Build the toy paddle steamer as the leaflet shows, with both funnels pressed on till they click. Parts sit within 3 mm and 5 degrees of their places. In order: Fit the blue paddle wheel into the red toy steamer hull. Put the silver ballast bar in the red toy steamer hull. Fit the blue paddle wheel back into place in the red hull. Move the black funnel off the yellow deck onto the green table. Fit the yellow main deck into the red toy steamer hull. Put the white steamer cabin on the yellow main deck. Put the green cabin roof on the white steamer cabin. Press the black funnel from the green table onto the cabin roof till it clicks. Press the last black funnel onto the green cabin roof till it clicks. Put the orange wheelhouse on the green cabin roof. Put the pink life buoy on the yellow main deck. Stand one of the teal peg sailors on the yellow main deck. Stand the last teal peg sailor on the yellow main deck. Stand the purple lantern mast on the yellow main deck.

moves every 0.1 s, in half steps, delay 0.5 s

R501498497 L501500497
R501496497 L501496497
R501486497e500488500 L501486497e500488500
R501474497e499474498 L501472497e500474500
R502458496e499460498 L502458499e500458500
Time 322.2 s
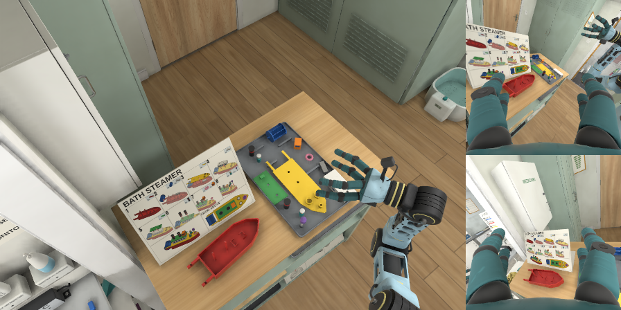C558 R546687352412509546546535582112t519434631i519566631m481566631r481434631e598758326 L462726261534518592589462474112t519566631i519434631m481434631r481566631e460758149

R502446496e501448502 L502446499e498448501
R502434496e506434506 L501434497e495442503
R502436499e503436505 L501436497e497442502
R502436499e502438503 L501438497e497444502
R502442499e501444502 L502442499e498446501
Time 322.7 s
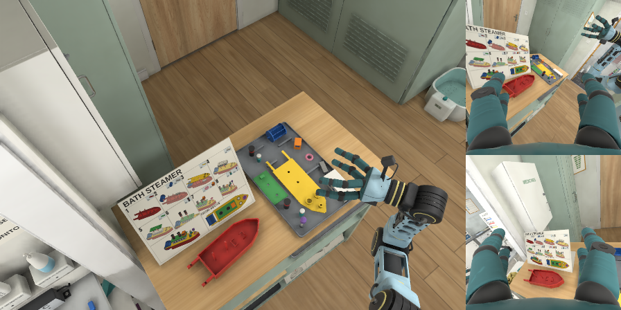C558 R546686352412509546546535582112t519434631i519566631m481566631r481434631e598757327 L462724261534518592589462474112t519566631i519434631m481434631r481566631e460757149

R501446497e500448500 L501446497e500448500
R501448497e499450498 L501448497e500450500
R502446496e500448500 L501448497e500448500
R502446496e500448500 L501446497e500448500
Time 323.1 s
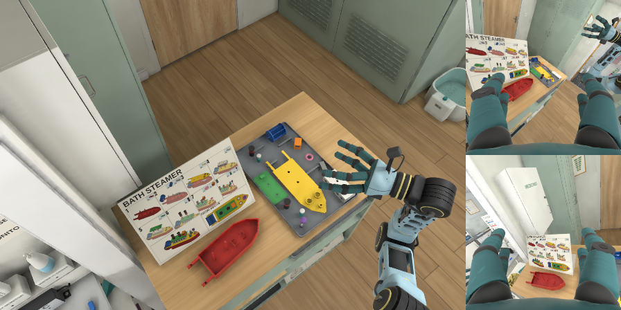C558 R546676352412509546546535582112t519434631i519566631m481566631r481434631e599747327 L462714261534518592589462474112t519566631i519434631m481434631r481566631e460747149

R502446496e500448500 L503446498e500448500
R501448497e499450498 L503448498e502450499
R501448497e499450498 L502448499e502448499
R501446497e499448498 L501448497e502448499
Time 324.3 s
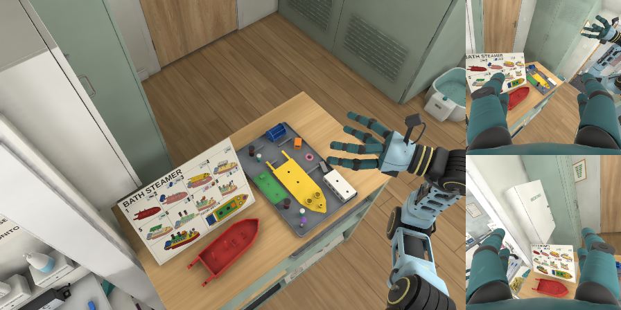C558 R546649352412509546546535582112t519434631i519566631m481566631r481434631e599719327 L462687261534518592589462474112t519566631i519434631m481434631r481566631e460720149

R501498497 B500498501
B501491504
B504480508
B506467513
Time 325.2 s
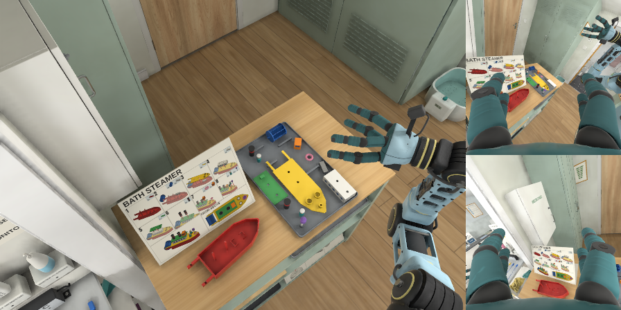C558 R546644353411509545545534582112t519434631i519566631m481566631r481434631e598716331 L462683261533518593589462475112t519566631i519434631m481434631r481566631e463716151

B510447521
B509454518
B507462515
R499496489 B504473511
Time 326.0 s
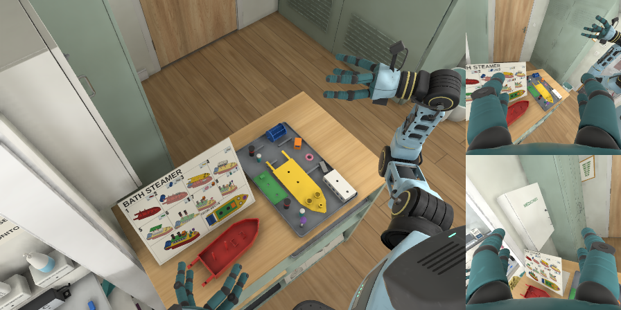C558 R547645394406509534535535587112t519434631i519566631m481566631r481434631e601716375 L475683293522518596592462486112t519566631i519434631m481434631r481566631e488716181

hold
hold
hold
hold
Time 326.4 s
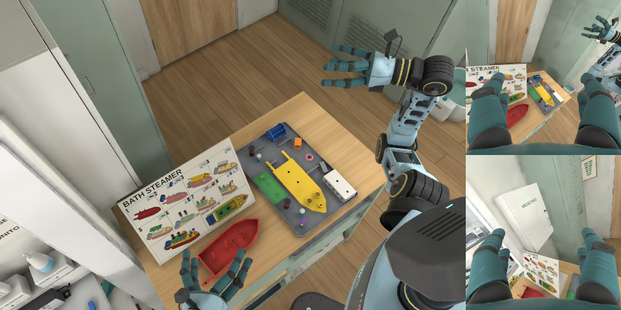C558 R547645401406509532533535588112t519434631i519566631m481566631r481434631e601716383 L477683298520518596592462488112t519566631i519434631m481434631r481566631e493716186

hold
hold
hold
hold
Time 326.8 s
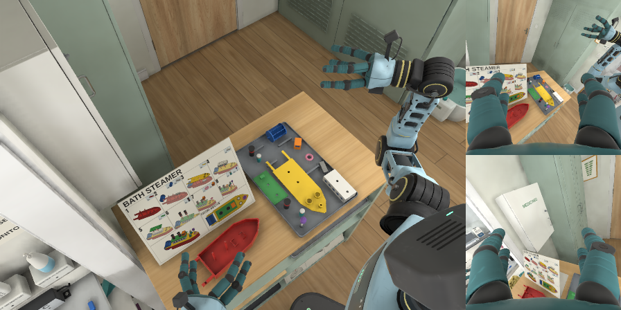C558 R546645400406509532533535588112t519434631i519566631m481566631r481434631e601716383 L477683297520518596592462488112t519566631i519434631m481434631r481566631e492716186

hold
hold
R501498497498500501500
R493496492493494504500
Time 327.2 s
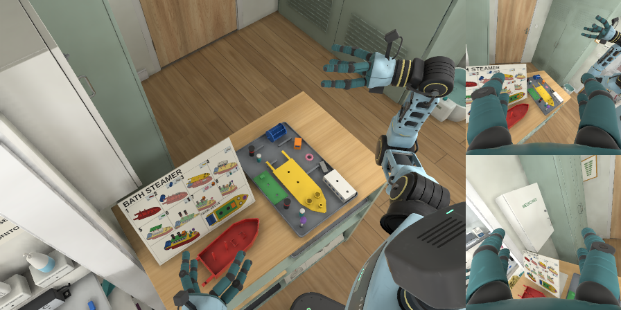C558 R546645400406509532533535588112t519434631i519566631m481566631r481434631e601716383 L477683297520518596592462488112t519566631i519434631m481434631r481566631e492716186

R479492487480486509500e503498501
R461486480463476516500e505496502
R444480474442464524500e508494502
R432476469417454528500e506494503
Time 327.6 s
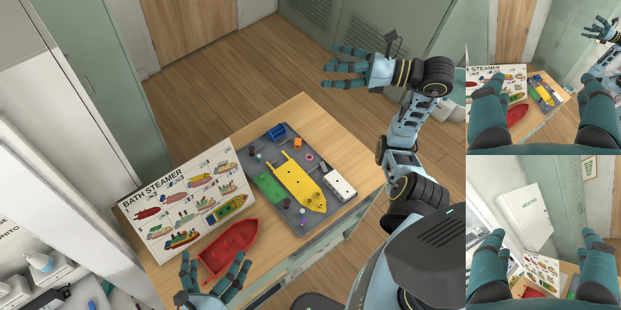C558 R546645400406509532533535588112t519434631i519566631m481566631r481434631e601716383 L477683297520518596592462488112t519566631i519434631m481434631r481566631e492716186

R426470466391444532500e505496502
R424462472364436531500e505494502
R426456487338430530500e507496501
R433452515311424527500e504498500
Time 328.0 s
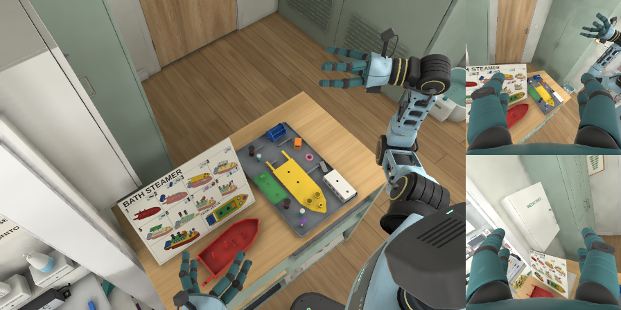C558 R543644398403508525526545586112t519434631i519566631m481566631r481434631e602716383 L477683297520518596592462488112t519566631i519434631m481434631r481566631e492716186

R440454557286422524500e503502498
R446468608265418520500e502506495
R449498662249418520500e501510493
R450550712238420524500e500514491
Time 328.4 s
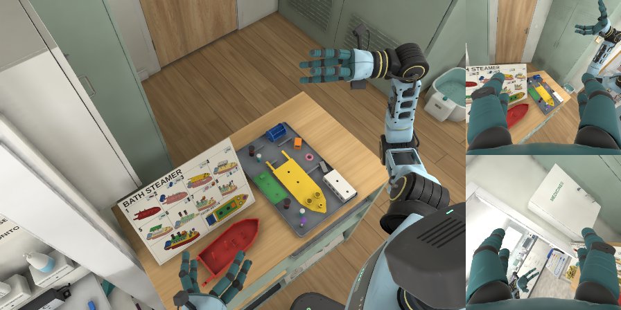C558 R530639393400497494494587550112t519434631i519566631m481566631r481434631e603714384 L477683297520518596592462488112t519566631i519434631m481434631r481566631e492716186

R449616747231428533500e499516489
R451692758231440540500
R459766744236460546500
R478826708247482549500
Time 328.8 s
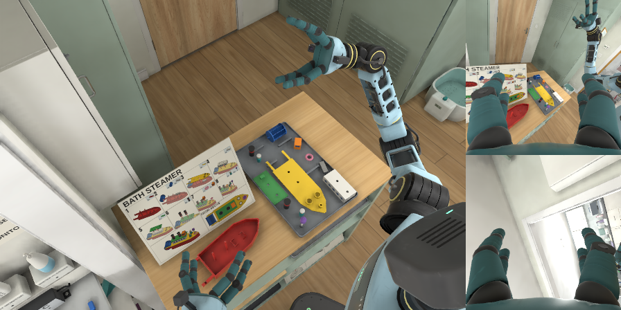C558 R519630399412460475485574435112t519434631i519566631m481566631r481434631e604713384 L477683297520518596592462488112t519566631i519434631m481434631r481566631e492716186

R499860657263504549500e504512491
R524870599284524544500e505510493
R546852545309542537500e504506495
R561818502334552527500e502506495
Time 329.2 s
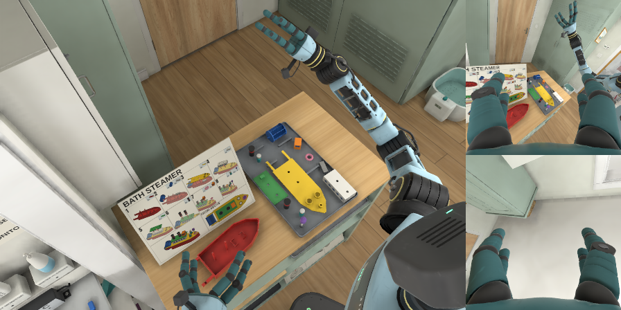C558 R511644438423441522525438425112t519434631i519566631m481566631r481434631e604715383 L477683297520518596592462488112t519566631i519434631m481434631r481566631e492716186

R568770473363554518500e501504497
R564714459391550511500e499502498
R556656457420542504500e500500500
R539598467448530502500e498500501
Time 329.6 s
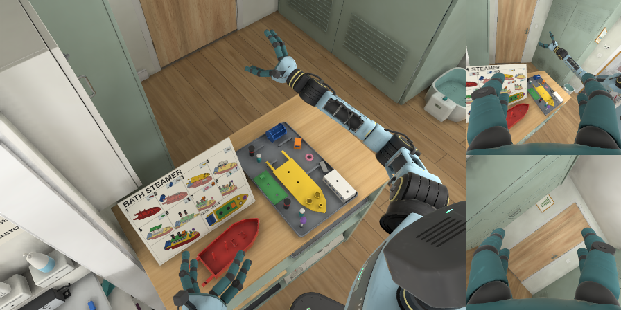C558 R508701470430493571552426543112t519434631i519566631m481566631r481434631e604718381 L477683297520518596592462488112t519566631i519434631m481434631r481566631e492716186

R522548478e498498504
R508516491490506499500e497498502
Re497498502
hold
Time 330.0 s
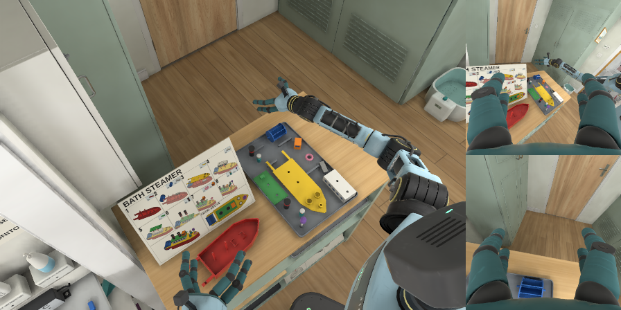C558 R519751469449549571575485564112t519434631i519566631m481566631r481434631e605719380 L477683297520518596592462488112t519566631i519434631m481434631r481566631e492716186

R501498497
hold
hold
hold
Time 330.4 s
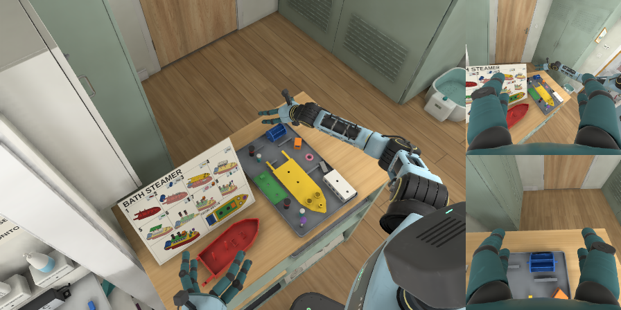C558 R524764465457564564583500555112t519434631i519566631m481566631r481434631e605719380 L477683297520518596592462488112t519566631i519434631m481434631r481566631e492716186

R502496496
hold
R502496496
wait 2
R500508496496500498500t500509500i500491500m500490500r500509500
R500520496493498495500t500512500i500488500m500488500r500512500
R497538495488496491500t500511500i500489500m500489500r500511500
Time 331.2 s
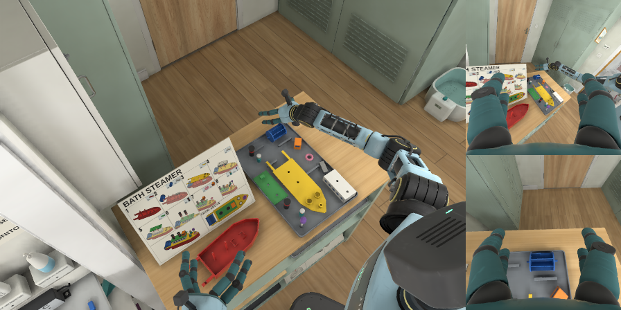C558 R524764465458564564583500555112t519434631i519566631m481566631r481434631e605719380 L477683297520518596592462488112t519566631i519434631m481434631r481566631e492716186

R497548495485496490500t500503500i500494501m500494501r500506501
R497550495486496492500t500516501i500476501m500476501r500524501
R498542497490498494500t500505501i500493501m500493501r500507501
R501528497t500516500i500476499m500476499r500524499
R501516497t500493499i500510498m500510498r500490498
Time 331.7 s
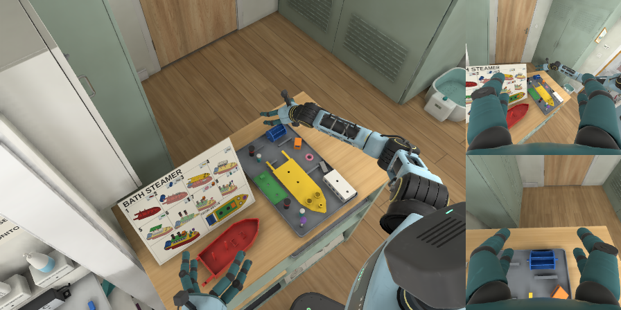C558 R524766464459566562583499556097t519444631i519557632m481557631r481443632e604719380 L477683297520518596592462488112t519566631i519434631m481434631r481566631e492716186

R502506496
hold
hold
hold
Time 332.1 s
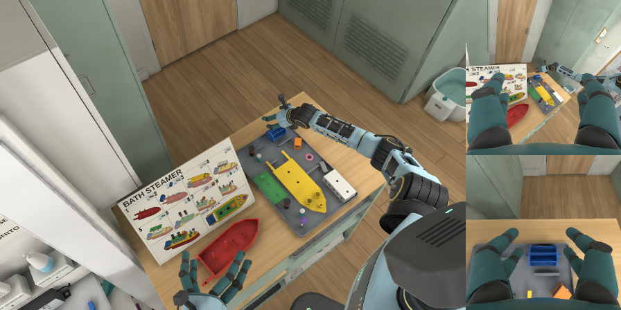C558 R523775464461573556582500558072t519454632i519542633m481542633r481458633e600719381 L477683297520518596592462488112t519566631i519434631m481434631r481566631e492716186

hold
R501506497
R499516498
R499530498
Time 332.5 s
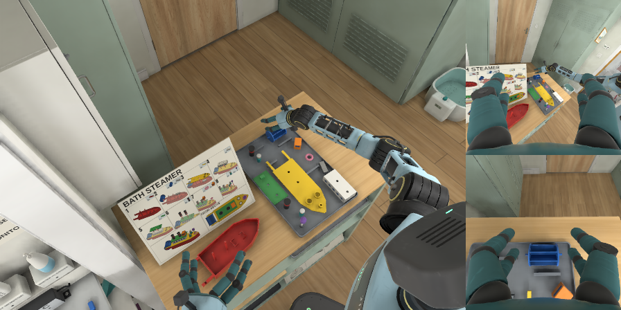C558 R523776464461573556582500558086t519448632i519550631m481550631r481450631e599720380 L477683297520518596592462488112t519566631i519434631m481434631r481566631e492716186

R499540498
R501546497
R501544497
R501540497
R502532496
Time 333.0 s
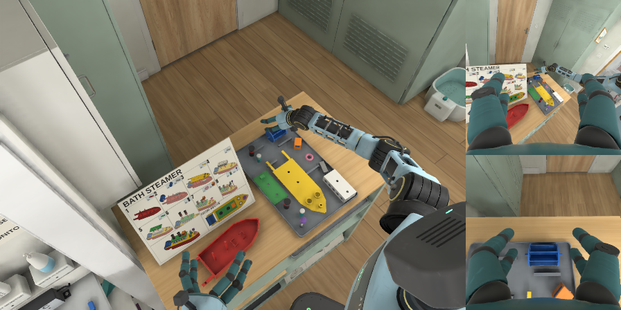C558 R523778464461573556582500557088t519448631i519552631m481552631r481448631e598720380 L477683297520518596592462488112t519566631i519434631m481434631r481566631e492716186

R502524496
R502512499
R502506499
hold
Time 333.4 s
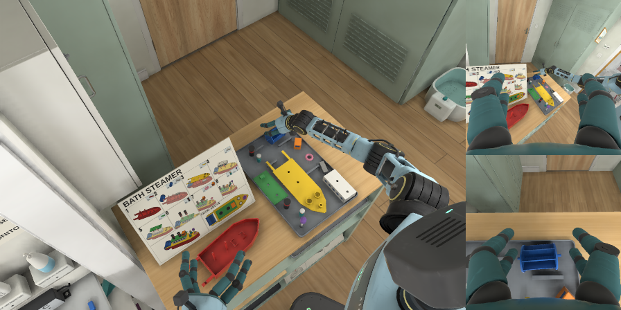C558 R523785464461573556582500558088t519448631i519552631m481552631r481448631e594723379 L477683297520518596592462488112t519566631i519434631m481434631r481566631e492716186

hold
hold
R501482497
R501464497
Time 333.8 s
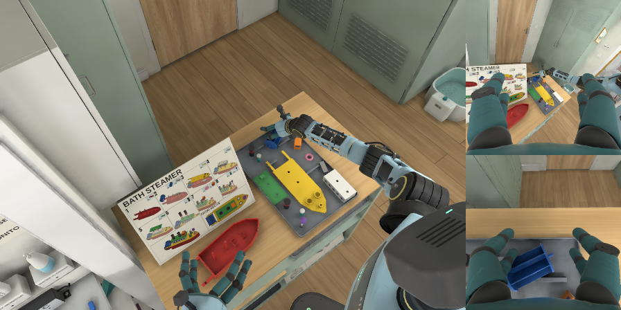C558 R523790464461573556582500558088t519448631i519552631m481552631r481448631e592724378 L477683297520518596592462488112t519566631i519434631m481434631r481566631e492716186

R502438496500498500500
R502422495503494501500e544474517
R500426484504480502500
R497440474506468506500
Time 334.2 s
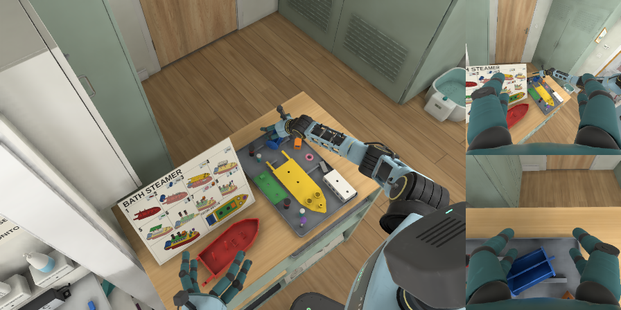C558 R523790464461573556582500557088t519448631i519552631m481552631r481448631e592724378 L477683297520518596592462488112t519566631i519434631m481434631r481566631e492716186

R497462467508460509500
R496478465508456509500
R497490467508458509500
R498496471505464509500
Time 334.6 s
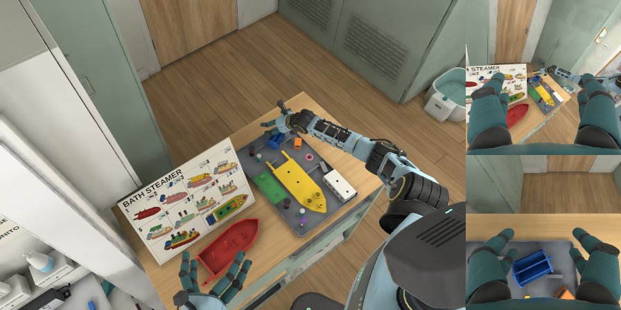C558 R523780463460572556581499559088t519448631i519552631m481552631r481448631e596722379 L477683297520518596592462488112t519566631i519434631m481434631r481566631e492716186

R501504477505470509500
R500508484504478507500
R500508488503486505500
R501506493
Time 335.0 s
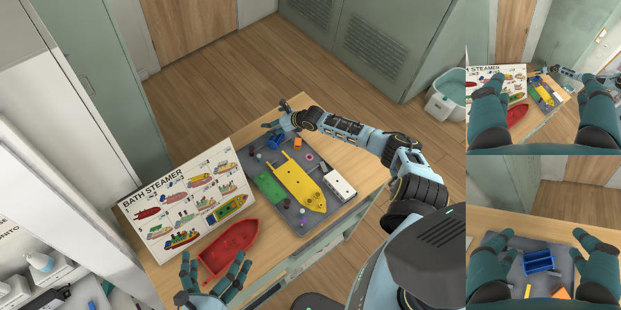C558 R522774458445568548566500575088t519448631i519552631m481552631r481448631e606716381 L477683297520518596592462488112t519566631i519434631m481434631r481566631e492716186

R502504495
hold
hold
hold
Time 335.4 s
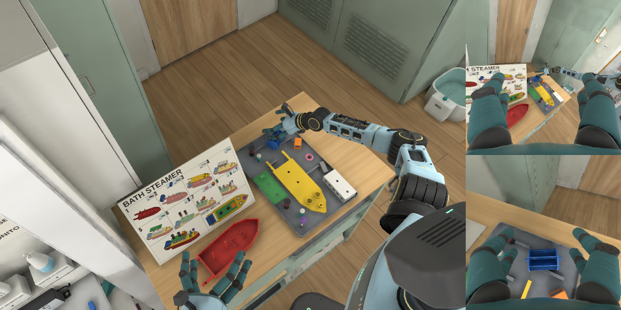C558 R521775455435565540552500585088t519448631i519552631m481552631r481448631e609713382 L477683297520518596592462488112t519566631i519434631m481434631r481566631e492716186

R502506499
R503516498
R503530498
R503542498
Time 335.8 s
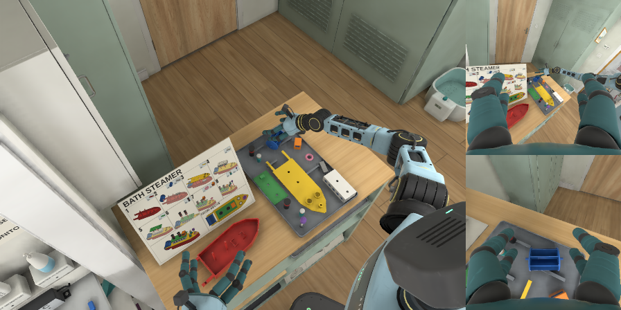C558 R521776454434564539551500586088t519448631i519552631m481552631r481448631e609714382 L477683297520518596592462488112t519566631i519434631m481434631r481566631e492716186

R502546499
R502548499
R501542497
R502534496500500500500
R502522496
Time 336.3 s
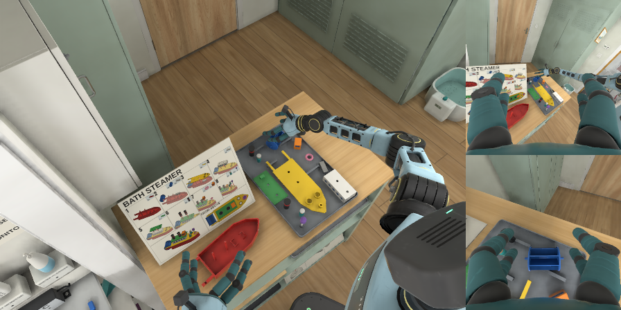C558 R522779454434564539551500586088t519448631i519552631m481552631r481448631e608716381 L477683297520518596592462488112t519566631i519434631m481434631r481566631e492716186

R502514496
hold
hold
R502500499
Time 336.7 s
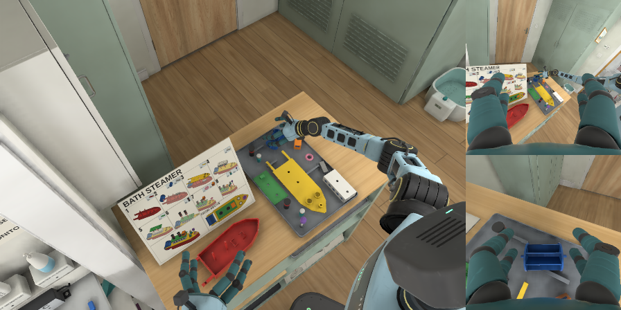C558 R522787454434564539551500586088t519448631i519552631m481552631r481448631e603721379 L477683297520518596592462488112t519566631i519434631m481434631r481566631e492716186

hold
hold
hold
Rt500511500i500488500m500488500r500512500
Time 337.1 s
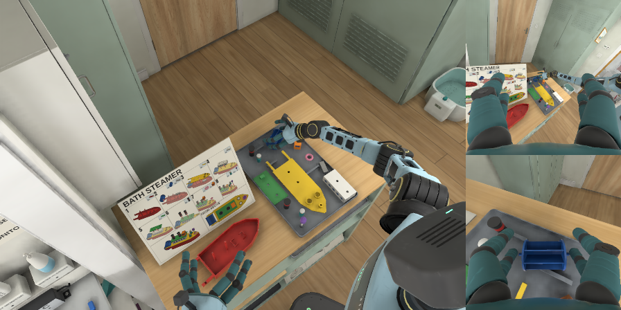C558 R522790454433564539551501586088t519448631i519552631m481552631r481448631e601722378 L477683297520518596592462488112t519566631i519434631m481434631r481566631e492716186

hold
Rt500511500i500488500m500488500r500512500
Rt500511500i500489500m500489500r500511500
Rt500507499i500488499m500488499r500512499
Rt500516497i500472494m500470494r500530494
